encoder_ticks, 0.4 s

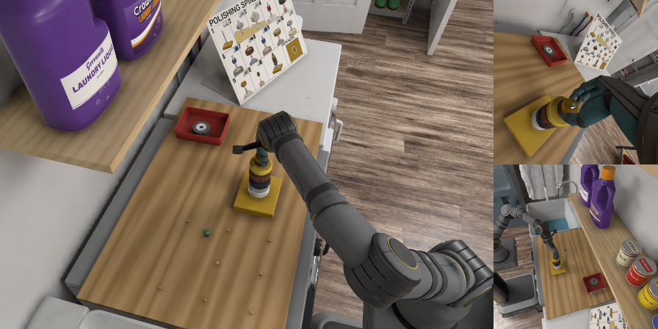R joints -41 54 -92 96 40 55 26, 483 -223 185, 1 2 -100, 25 -97 -2, 25, tips 13 21 104, 20 59 105, 5 57 105. Torso joints 539. Base. Camera 391 407 902, 13 -63 -76, -97 -23 3
1583,2664,1002,3138,2503,2668,2339,25,13,21,104,20,59,105,5,57,105,539,0,0,2048

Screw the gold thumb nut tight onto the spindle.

1832,2855,980,2730,2477,3178,2978,10,15,34,100,19,52,104,5,51,103,539,0,0,2048
